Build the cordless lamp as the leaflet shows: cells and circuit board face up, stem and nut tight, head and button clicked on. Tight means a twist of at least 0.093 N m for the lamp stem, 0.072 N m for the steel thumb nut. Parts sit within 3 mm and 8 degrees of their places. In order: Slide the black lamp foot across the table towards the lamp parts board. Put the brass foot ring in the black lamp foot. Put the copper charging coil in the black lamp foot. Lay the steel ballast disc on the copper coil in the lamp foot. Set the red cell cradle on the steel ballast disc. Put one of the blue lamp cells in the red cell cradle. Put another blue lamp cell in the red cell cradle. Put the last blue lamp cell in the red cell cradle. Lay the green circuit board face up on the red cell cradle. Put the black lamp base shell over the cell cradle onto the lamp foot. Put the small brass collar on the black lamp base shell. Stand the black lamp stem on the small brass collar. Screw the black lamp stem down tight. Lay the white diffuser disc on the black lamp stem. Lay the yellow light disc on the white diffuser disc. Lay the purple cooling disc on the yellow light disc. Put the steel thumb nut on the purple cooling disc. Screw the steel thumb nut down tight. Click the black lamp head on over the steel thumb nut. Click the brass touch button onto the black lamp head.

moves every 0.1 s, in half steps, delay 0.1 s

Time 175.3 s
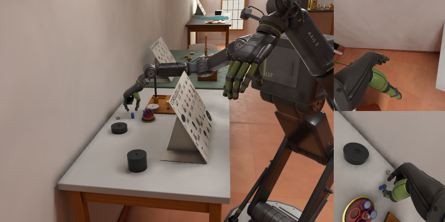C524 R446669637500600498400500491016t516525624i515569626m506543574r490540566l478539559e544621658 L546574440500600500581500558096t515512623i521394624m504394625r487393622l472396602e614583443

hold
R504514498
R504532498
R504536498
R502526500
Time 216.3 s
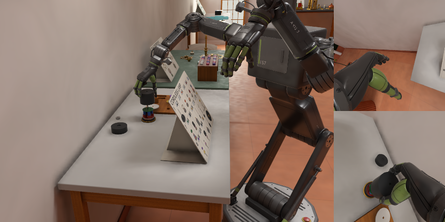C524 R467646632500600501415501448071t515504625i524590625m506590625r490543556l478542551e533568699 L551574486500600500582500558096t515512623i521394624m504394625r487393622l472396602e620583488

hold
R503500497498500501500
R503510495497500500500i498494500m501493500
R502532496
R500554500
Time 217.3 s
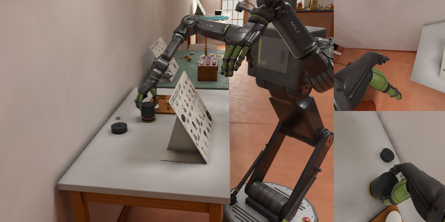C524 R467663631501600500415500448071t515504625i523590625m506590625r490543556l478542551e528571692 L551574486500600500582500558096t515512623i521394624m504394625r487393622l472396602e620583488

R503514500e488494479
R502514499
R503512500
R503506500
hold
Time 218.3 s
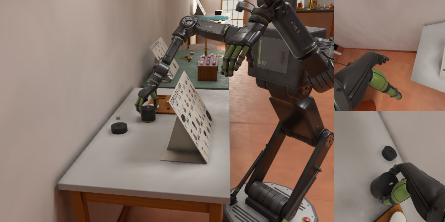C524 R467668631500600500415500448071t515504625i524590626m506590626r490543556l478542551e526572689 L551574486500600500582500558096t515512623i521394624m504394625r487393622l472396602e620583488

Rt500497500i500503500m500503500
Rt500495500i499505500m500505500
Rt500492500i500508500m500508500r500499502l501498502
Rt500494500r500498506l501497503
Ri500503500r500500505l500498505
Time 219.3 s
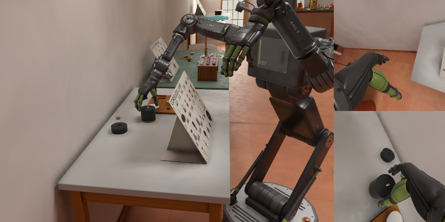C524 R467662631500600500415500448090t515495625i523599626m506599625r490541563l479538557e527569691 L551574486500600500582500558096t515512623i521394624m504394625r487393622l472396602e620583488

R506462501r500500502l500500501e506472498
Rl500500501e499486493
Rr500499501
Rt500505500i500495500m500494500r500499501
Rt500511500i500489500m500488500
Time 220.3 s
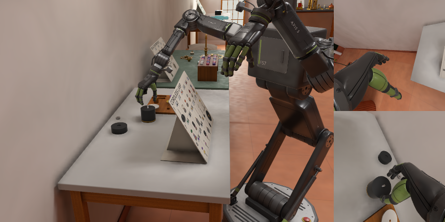C524 R468656632500600500415500448055t515510625i523581626m506580626r490540566l479539559e529564692 L551574486500600500582500558096t515512623i521394624m504394625r487393622l472396602e620583488

Rt500509500i500495500m500494500
Rt500499500i500499500m500499500
Rt501511498i500493499m500492498r500500499l500501499
Rt500503500i500498500m500499500r500500501l500500501
Rt501516497i500492498m500493498r500500499l500500499
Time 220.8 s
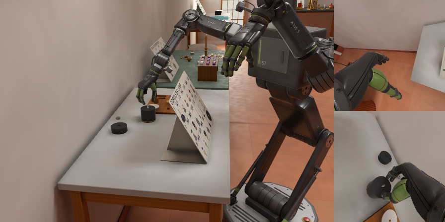C524 R468656632500600500415500448034t516521624i523571625m506570625r490540565l478539559e529564692 L551574486500600500582500558096t515512623i521394624m504394625r487393622l472396602e620583488

Rt499499500i500502500m500502501r500500501l500500501
hold
Rm500504501
hold
Rl501500500
hold
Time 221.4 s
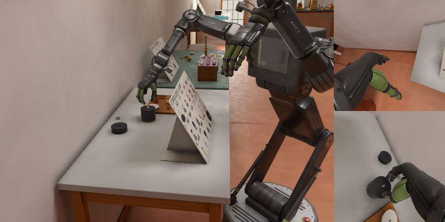C524 R468656631500600500415500448035t515522624i523572625m506572625r490540566l479539560e529564692 L551574486500600500582500558096t515512623i521394624m504394625r487393622l472396602e620583488

R504496499
R506494495499500498500e501508504
R511490491497500497500e503514510
R515484487496502498500e507520518
R519478485495502497500e511524522
R521472485493500495500e514530527
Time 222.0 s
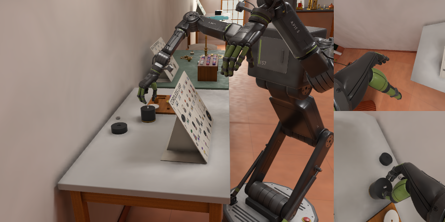C524 R470654629502600497414500449035t515522624i523572625m506572625r490540566l479539560e530567694 L551574486500600500582500558096t515512623i521394624m504394625r487393622l472396602e620583488

R525464487492498494500e519536533
R526454491492498494500e525538537
R530446499492498494500e529544538
R533436509493496495500e534546542
R536430522492494496500
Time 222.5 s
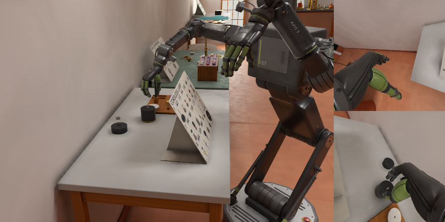C524 R476643627508599491415502447035t515522624i523572625m506572625r490540566l479539560e536577704 L551574486500600500582500558096t515512623i521394624m504394625r487393622l472396602e620583488

R541428534493494498500
R545424546494492499500e551546541
R551424559497490500500e559546537
R555430571500490500500e561544533
R559434576501490504500e565544529
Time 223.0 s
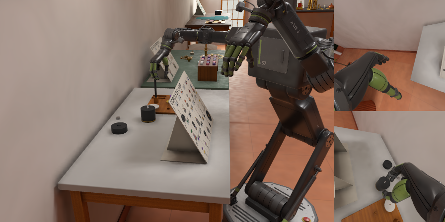C524 R488624639509599486419499442035t515522624i523572625m506572625r490540566l479539560e551590715 L551574486500600500582500558096t515512623i521394624m504394625r487393622l472396602e620583488

R564442582504490505500e563538523
R567448582507490505500e563536521
R569458581508492506500e561532515
R568466574509492505500e559528512
R564474566511494504500e554522510
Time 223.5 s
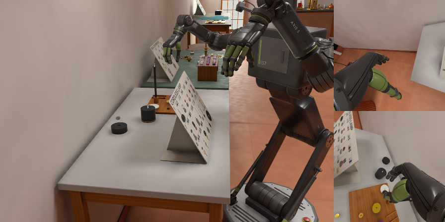C524 R504610661503600491424497435035t515522624i523572625m506572625r490540566l479539560e569601722 L551574486500600500582500558096t515512623i521394624m504394625r487393622l472396602e620583488

R557480557511494504500e546518506
R551484546510496502500e537516504
R541488534507498502500e526512500
R529492523506498501500e518506500
R517494512
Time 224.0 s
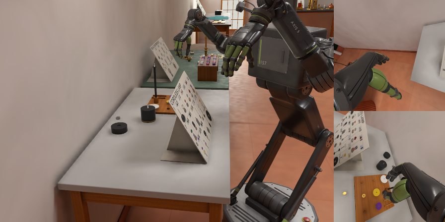C524 R517606675500600499426499433035t515522624i523572625m506572625r490540566l479539560e581607723 L551574486500600500582500558096t515512623i521394624m504394625r487393622l472396602e620583488

hold
R502498499
hold
hold
R502524499e505526493
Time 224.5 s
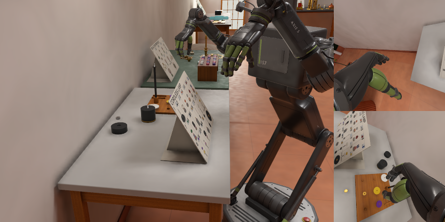C524 R519606676500600500426500432035t515522624i523572625m506572625r490540566l479539560e582607723 L551574486500600500582500558096t515512623i521394624m504394625r487393622l472396602e620583488

R502552499e518544488
R502576499e536550484
R502590499e539560476
R503596497e544562472
R503596495
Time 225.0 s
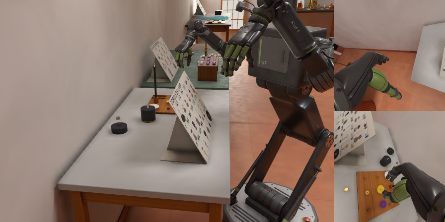C524 R518625676501600500426500432035t515522624i523572625m506572625r490540566l479539560e588618719 L551574486500600500582500558096t515512623i521394624m504394625r487393622l472396602e620583488

R503596497
R504596499
R506594501
R504594502
R501592502
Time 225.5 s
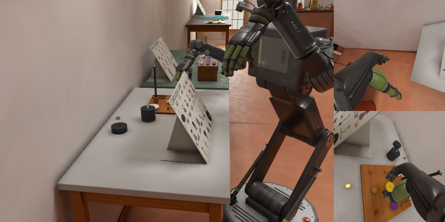C524 R519651676501600500426500432035t515522624i523572625m506572625r490540566l479539560e600629712 L551574486500600500582500558096t515512623i521394624m504394625r487393622l472396602e620583488

R501584502
R503562500
R502538499
R502516499
hold
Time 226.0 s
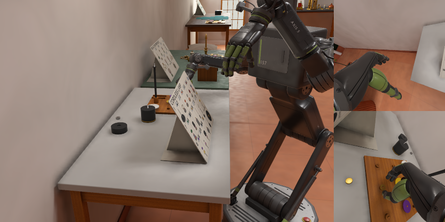C524 R519668676500600500427500432035t515522624i523572625m506572625r490540566l479539560e606634707 L551574486500600500582500558096t515512623i521394624m504394625r487393622l472396602e620583488

hold
R501516502
R501534502
R503534500
R503522500
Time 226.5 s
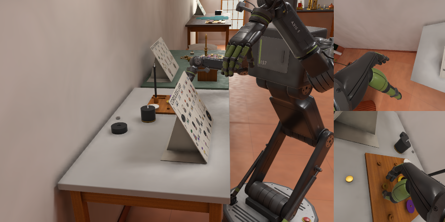C524 R519673676500600500426500432035t515522624i523572625m506572625r490540566l479539560e607635706 L551574486500600500582500558096t515512623i521394624m504394625r487393622l472396602e620583488

R503510500
R502502499
hold
Rt500504500i500496500m500495500
hold
Rt500504500i500496500m500495500
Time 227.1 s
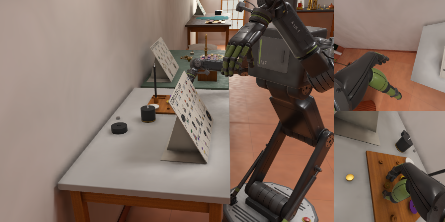C524 R519676676500600500426500432034t515523624i523571625m506571625r490540566l479539560e608636705 L551574486500600500582500558096t515512623i521394624m504394625r487393622l472396602e620583488

Rt500503500i500496500m500495500
Rt500503500i500496500m500495500
Rt500503500i500495500m500495500
Rt500503500i500495500m500495500
Rt500504500i500495500m500495500
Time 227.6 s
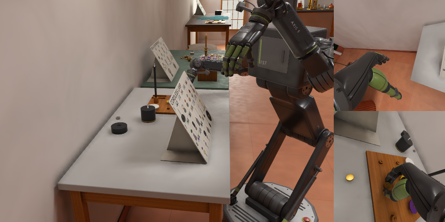C524 R519676676500600500426500432020t515528624i523564625m506563625r490540566l479539560e608636705 L551574486500600500582500558096t515512623i521394624m504394625r487393622l472396602e620583488

Ri500495500m500495500
Rt500499500i500497500m500497500
Rt500504499i500499499m500498499r500500499l500500499
Rt501507498i500499499r500500497l500500497
Rt501508498i500497499m500497498
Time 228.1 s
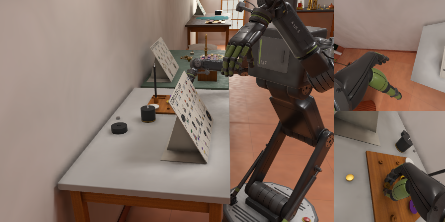C524 R519676676500600500426500432015t515529624i524560626m506558626r490540566l479539559e608636705 L551574486500600500582500558096t515512623i521394624m504394625r487393622l472396602e620583488

R503492500r500500497
R502486499i499496499r500500497l500500498
R502482499r500500497l500501498
R502482499t500506499
R500486500
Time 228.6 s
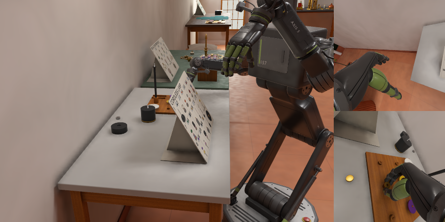C524 R519674676500600500426500432014t515531624i524560625m506558625r490540562l479539555e608636706 L551574486500600500582500558096t515512623i521394624m504394625r487393622l472396602e620583488

Rr500501498l500501499
hold
hold
R503498500
R500494497t501508498i499496499r500501500
R486472483500498500500t501513497i499494498m500494498r500501499l501500499
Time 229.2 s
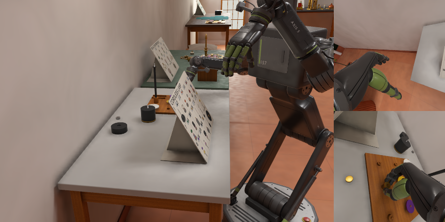C524 R519672676500600500426500432014t515530624i524560625m506558625r490541559l478541554e607635706 L551574486500600500582500558096t515512623i521394624m504394625r487393622l472396602e620583488

R468448467500496500500t501515496i499492498r500501498l500500498
R452430457500494500500m499493497l500501498
R441424447500494500500i499491497m499493497r499501498l500501498
R434436438500494500500
R426454431
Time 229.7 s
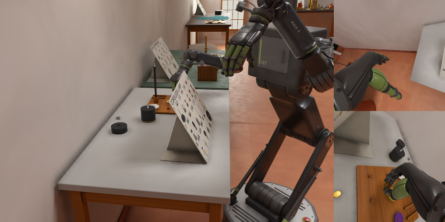C524 R509659667500600500429500430012t515532624i524560626m506558625r490542557l478542552e591632710 L551574486500600500582500558096t515512623i521394624m504394625r487393622l472396602e620583488

R421476425500496500500t501512496i498494498m500494498r500501499
R418490422498494501500t501513496i498494498m500494497
R418498422498494501500
R421500422498494501500m500493497
R422506427498494501500i499494498
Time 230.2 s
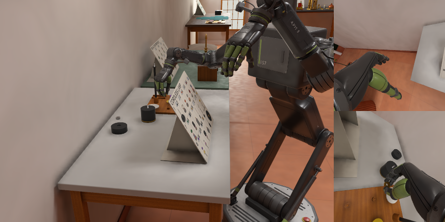C524 R487653648502600500433501426008t516534624i524557625m506557625r490543556l478542551e561624708 L551574486500600500582500558096t515512623i521394624m504394625r487393622l472396602e620583488

R424512433497496503500e422498442
R435514442497496503500
R452512454
R476506473
R495502488498498501500
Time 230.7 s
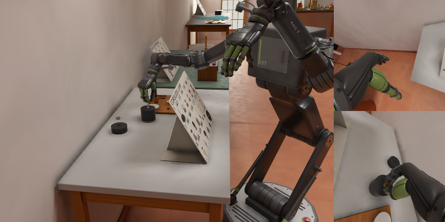C524 R469656632502600500435501424007t516534624i524558625m506556625r490543556l478542551e542622695 L551574486500600500582500558096t515512623i521394624m504394625r487393622l472396602e620583488

Rt499509497i498494498m500497498
Rt499506498i498495498m500498499
hold
Rt500507498i499495498
hold
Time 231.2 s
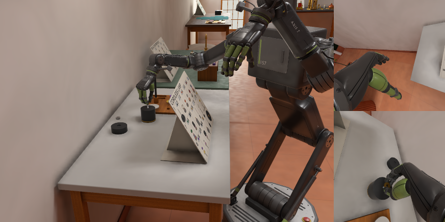C524 R468657631501600499436500423009t515533624i523558625m506556625r490543556l478542551e541623693 L551574486500600500582500558096t515512623i521394624m504394625r487393622l472396602e620583488

R503500500
hold
hold
hold
R498498501500500503500
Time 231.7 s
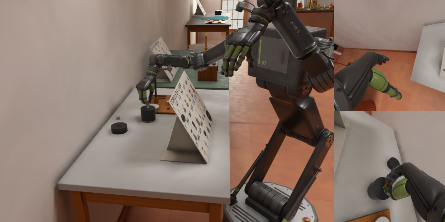C524 R468657631501600499436500423008t514534624i523558625m506556625r490543556l478542551e541623693 L551574486500600500582500558096t515512623i521394624m504394625r487393622l472396602e620583488

R496500501
R496506501500500503500
R500510500
R503514500
R503512500
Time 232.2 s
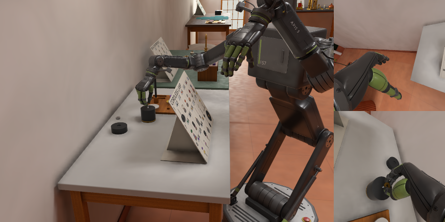C524 R466659631500600499436499423009t515533624i524558625m506557625r490543556l478542551e541624693 L551574486500600500582500558096t515512623i521394624m504394625r487393622l472396602e620583488

R503506500t502508498
hold
hold
hold
hold
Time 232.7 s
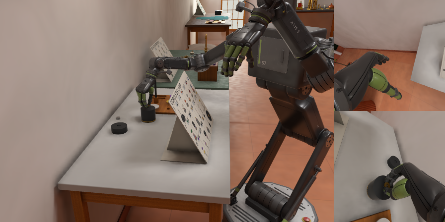C524 R466661631500600499436499423009t516533624i524558625m506557625r490543556l478542551e542625693 L551574486500600500582500558096t515512623i521394624m504394625r487393622l472396602e620583488

hold
R503494500
hold
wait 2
R502500499
R502504499
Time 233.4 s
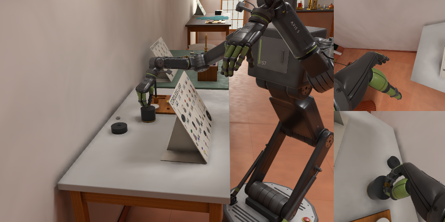C524 R466661631500600499436499423009t516533624i524558625m506557625r490543556l478542551e542624693 L551574486500600500582500558096t515512623i521394624m504394625r487393622l472396602e620583488

R502506499
R503506500t500506498i499497499m500498499
Rt500502500i500499500m500499500
Rt500499500i500501500m500501500
Rt500497500i500503500m500503500
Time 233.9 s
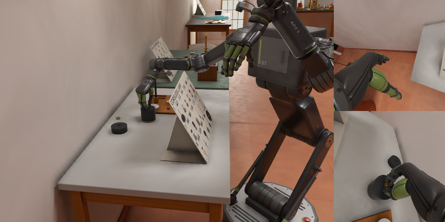C524 R466662631500600499436499423012t516532624i524559625m506557625r490543556l478542551e542625693 L551574486500600500582500558096t515512623i521394624m504394625r487393622l472396602e620583488

Rt500496500i500505500m500505500
Rt500490500i500511500m500515500r500498503l501498502
Rm500512500r500497504l500499503
Rt499494500i500506500m500508500r500499505l501498506
Rt499499500r500499503
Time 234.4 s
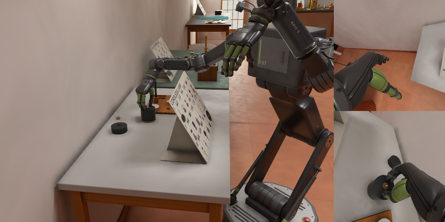C524 R466662631500600499436499423033t516522624i524570625m506571625r490541559l478541553e542625693 L551574486500600500582500558096t515512623i521394624m504394625r487393622l472396602e620583488

Rr500500502l500499502
Rt500501500r500500502l500500502
Rt500501500r500500502l500500502
Rr500500502
Rr500500502
Rr500500502l500500501
R502494499r500500502
R503474500
R503448503
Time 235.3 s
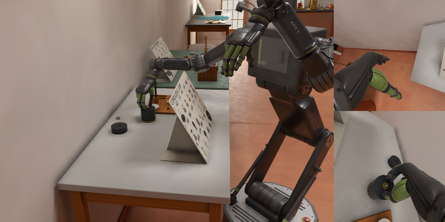C524 R466662631500600499436499423033t515523624i524571625m506571625r490540566l478539559e542624693 L551574486500600500582500558096t515512623i521394624m504394625r487393622l472396602e620583488

R504420512497500500500
R508402522496500498500
R507396531496500498500
R507396533495500497500
R504396533
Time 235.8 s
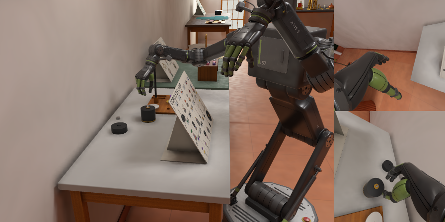C524 R467642635500600496436497423033t515523624i524571625m506571625r490541566l478539559e540616697 L551574486500600500582500558096t515512623i521394624m504394625r487393622l472396602e620583488

R504396533497500497500
R508398535496500495500
R512406547495500497500
R516436570496500498500
R519468593496500498500
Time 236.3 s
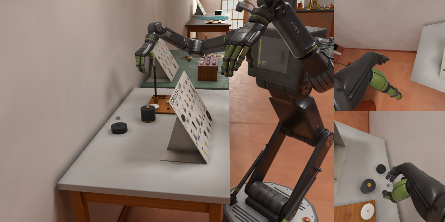C524 R468616645503600492436496423033t515523624i524571625m506571625r490541566l478539559e537604701 L551574486500600500582500558096t515512623i521394624m504394625r487393622l472396602e620583488

R518490601496500495500
R520498603496500495500
R520500603497500497500
R519504599497500497500
R515514578
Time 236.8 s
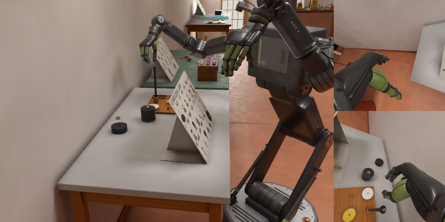C524 R473612671505599488436494424033t515523624i524571625m506571625r490541566l478539559e544608706 L551574486500600500582500558096t515512623i521394624m504394625r487393622l472396602e620583488

R512526552500500497500
R509520526
hold
R503500500500500500500
hold
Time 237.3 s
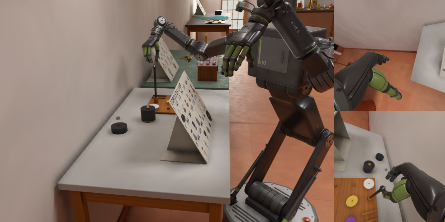C524 R475616684507599486435494424033t515523624i524571625m506571625r490541566l478539559e546611706 L551574486500600500582500558096t515512623i521394624m504394625r487393622l472396602e620583488

hold
Rt500496501i499505502m500496498
Rt500486502i497517503m499483487
Rt500474500i496527500m499474469
Rt500471498i495528497m500477460
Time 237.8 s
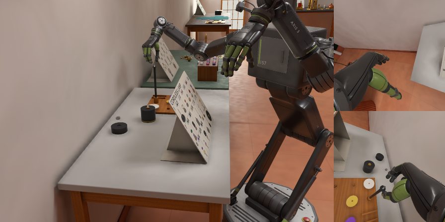C524 R475616684507599486435494424038t515518626i523578628m506565621r490541566l478539559e546611706 L551574486500600500582500558096t515512623i521394624m504394625r487393622l472396602e620583488

Rt500478497i494518496m501490468
Rm501498480
hold
Rm500500495
Rt500510501i499495501
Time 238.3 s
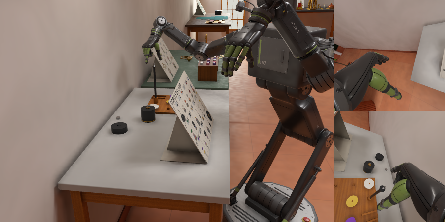C524 R475616684507599486435494424071t515488623i515605624m506543576r490541566l478539559e546611706 L551574486500600500582500558096t515512623i521394624m504394625r487393622l472396602e620583488

R504502499t500516501i500489501
R506508498t500515501i500487501
R506512498t500512500i500487500
R504512499t500514500i500487500
R503514500t500514500i500487500
